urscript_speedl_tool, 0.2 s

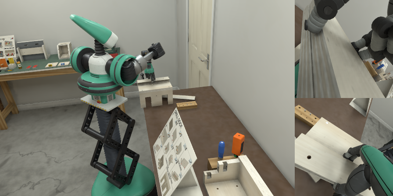R -18 807 1787, 9 99 10, 9 9 -99, 50, tips 15 13 124, 24 80 125, 7 77 124, -10 43 56, -22 42 51. L -3 866 1693, 10 4 -99, -99 2 -10, 13, tips 13 -30 124, 21 -58 125, 4 -58 125, -12 -58 121, -29 -56 109. Base. Camera 971, -4 48 88, 100 8 0

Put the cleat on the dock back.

speedl(in_tool([0.000, 0.000, 0.000, 0.00, 0.00, 0.00]), a=5) # right
rq_move(119) # right
set_thumb([-0.005, -0.032, 0.000]) # right
set_index([0.000, 0.020, 0.000]) # right
set_middle([0.000, 0.008, -0.004]) # right
set_ring([0.000, 0.000, 0.000]) # right
set_little([0.000, 0.000, 0.000]) # right
speedl(in_tool([0.000, 0.000, 0.000, 0.00, 0.00, 0.00]), a=5) # left
rq_move(255) # left
set_thumb([0.000, 0.000, 0.000]) # left
set_index([0.000, 0.000, 0.000]) # left
set_middle([0.000, 0.000, 0.000]) # left
set_ring([0.000, 0.000, 0.000]) # left
set_little([0.000, 0.000, 0.000]) # left
set_base([0.000, 0.000, 0.00])
